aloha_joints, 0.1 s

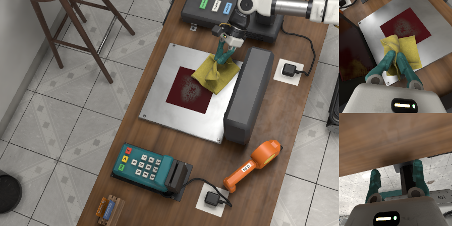R joints -32 20 2 105 -1 55 35, 399 46 58, 1 0 -100, 0 -100 0, 72. L joints 24 71 42 31 95 -69 48, 672 447 96, 25 69 -68, 72 -60 -34, 2. Torso joints 612. Camera 437 1037 1256, 26 -29 -92, -92 -36 -14
[0.426, 1.234, 0.729, 0.533, 1.667, -1.210, 0.839, 0.03, -0.551, 0.354, 0.042, 1.824, -0.023, 0.957, 0.603, 1.00, 0.612]

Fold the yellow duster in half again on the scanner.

[0.442, 1.238, 0.732, 0.570, 1.657, -1.138, 0.940, 0.07, -0.551, 0.354, 0.042, 1.824, -0.023, 0.957, 0.603, 1.00, 0.612]
